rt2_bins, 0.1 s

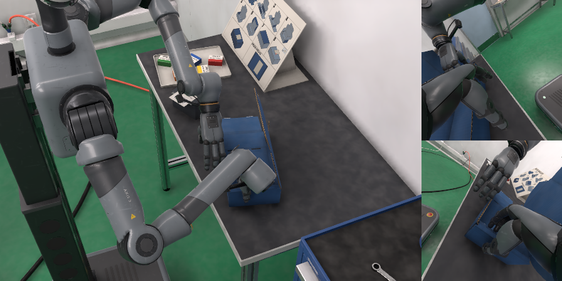R 461 -214 57, 1 4 -100, 24 97 4, 39, tips 17 20 124, 26 75 124, 6 75 125, -15 72 121. L 400 -39 73, -10 1 -99, 8 100 0, 96, tips 17 13 122, 29 -106 123, 6 -107 124, -18 -107 121. Base. Camera 51 -1138 1271, 22 67 -70, 94 -33 -2

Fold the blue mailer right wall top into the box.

0 127 128 126 125 129 128 175 128 128 128 128 128 128 128 127 128 128 127 128 128 128 128 128 128 128 0 128 128 128 128 128 128 128 128 128 128 128 128 128 128 128
